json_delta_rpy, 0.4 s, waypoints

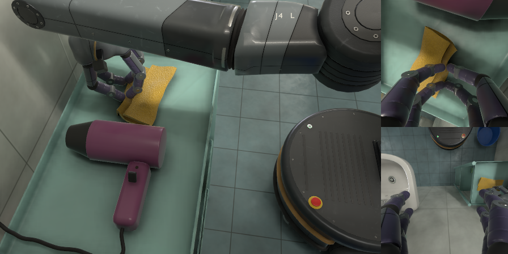R 680 -91 1123, 0 0 -100, 0 100 0, 151, tips 22 -87 176, 22 87 176, -22 87 176, -22 -87 176. L 753 227 827, -17 -5 -98, 94 29 -18, 2, tips 22 13 175, 22 -8 173, -22 -7 173, -22 8 173. Camera 538 698 1356, 9 -58 -81, -99 -15 -1

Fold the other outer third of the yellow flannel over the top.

{"right": {"position": {"x": 0.0, "y": -0.2, "z": -0.1}}, "left": {"position": {"x": 3.7, "y": 0.6, "z": 13.2}, "rotation": {"roll": 0.3, "pitch": -2.2, "yaw": -1.4}, "grip": 0.19, "thumb": {"thumb_x": 0.5, "thumb_y": 10.6, "thumb_z": 1.4}, "index": {"index_x": 0.0, "index_y": -16.3, "index_z": 2.6}, "middle": {"middle_x": 0.0, "middle_y": -16.4, "middle_z": 3.2}, "ring": {"ring_x": 0.0, "ring_y": 14.8, "ring_z": 2.6}}}
